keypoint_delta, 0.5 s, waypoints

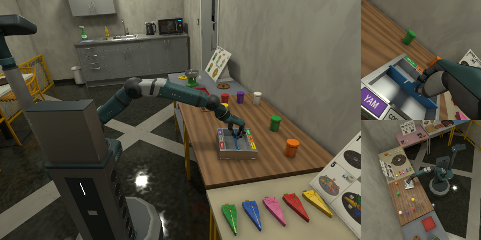R 247 616 880, 6 100 1, 100 -6 -6, 0, tips 16 40 124, 22 54 125, 4 54 125. Base. Camera 691, -3 50 87, 100 6 0

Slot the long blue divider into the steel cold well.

R500508500t501502500i499499500m500499500 B500500500
